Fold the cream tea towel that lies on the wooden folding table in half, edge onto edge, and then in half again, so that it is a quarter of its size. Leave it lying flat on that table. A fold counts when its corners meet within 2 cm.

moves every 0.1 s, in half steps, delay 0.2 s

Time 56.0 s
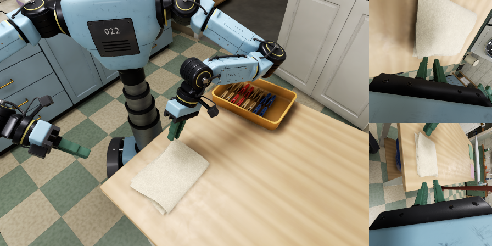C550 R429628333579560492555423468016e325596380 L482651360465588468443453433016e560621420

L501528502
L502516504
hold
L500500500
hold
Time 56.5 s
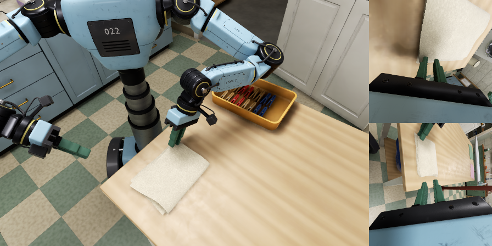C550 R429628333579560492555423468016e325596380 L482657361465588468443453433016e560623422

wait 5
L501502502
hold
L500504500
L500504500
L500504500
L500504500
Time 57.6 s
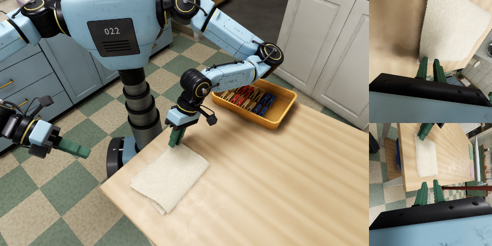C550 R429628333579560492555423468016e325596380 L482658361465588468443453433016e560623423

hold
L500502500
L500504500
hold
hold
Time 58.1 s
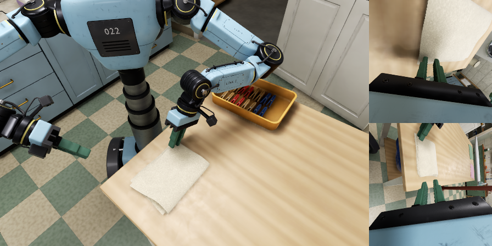C550 R429628333579560492555423468016e325596380 L482659361465588468443453433016e560623423

hold
hold
L500502500
L500504500
L500504500
L500504500
hold
L500504500
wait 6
L500492500
L500482500
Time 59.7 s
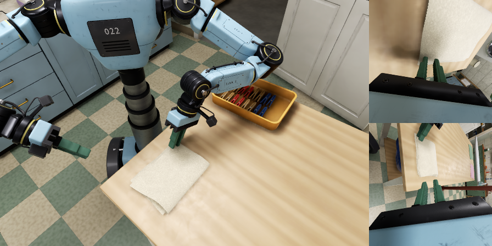C550 R429628333579560492555423468016e325596380 L482659361465588467443453433016e560624423

L503466501
L504452505
L509440509
L511438513
L507460510
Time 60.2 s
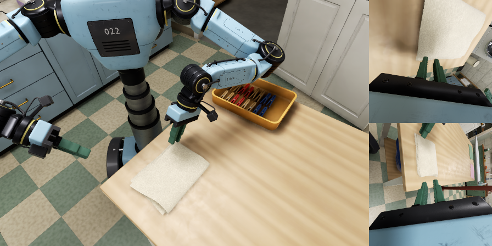C550 R429628333579560492555423468016e325596380 L482651362465588467443453433016e561619421

hold
hold
hold
hold
R498492501498500501540 L508470503502500499540
R496484500498500501540 L516440506502500499540
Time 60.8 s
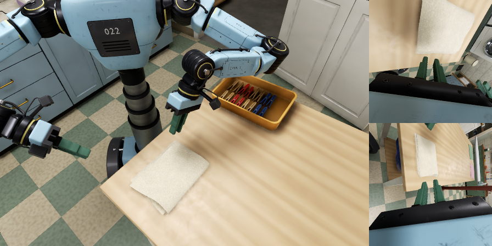C550 R429628333579560492555423468016e325596380 L484644363465588468443453433016e562617421

R494480501500500500540 L523428507500500500540
R494482501500500500540 L528432507500500500540
R494482501500500500540 L537436507500500500540
R494484501500498500540 L542440504500500500540
R496484502500498500534 L548444503500500500536
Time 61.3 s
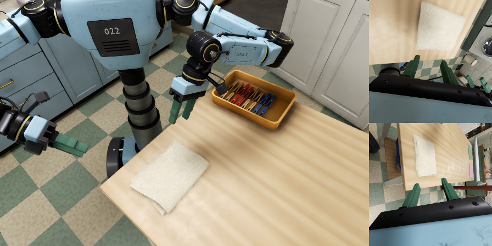C550 R428624333579561492556423468062e324594381 L488630365466588468443453433060e565610421

R496486502 L546452504
R498492501 L530472503
L511490499
R499500498
hold
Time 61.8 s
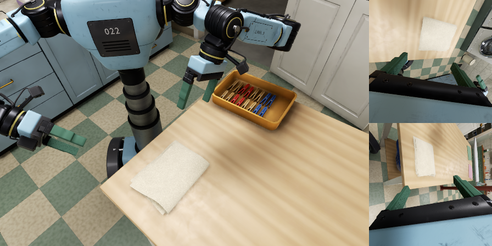C550 R427620333579561493556423468110e324593381 L499616367465588468443453433110e569601428

hold
hold
R500500500
hold
hold
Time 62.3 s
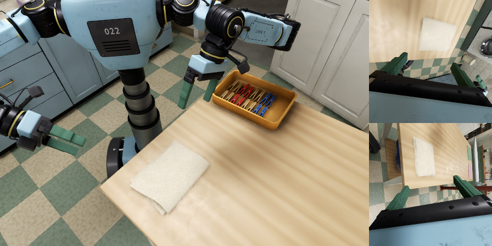C550 R427620333579561493556423468110e324593381 L500616366466588468443453433110e569601427

hold
hold
hold
hold
hold
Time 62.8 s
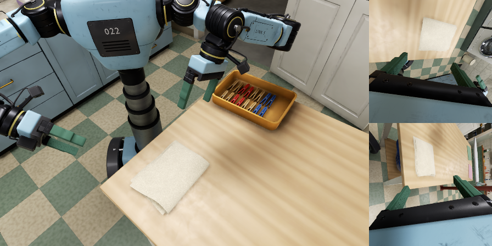C550 R427620333579561493556423468110e324593381 L500616366466588468443453433110e569602427

done
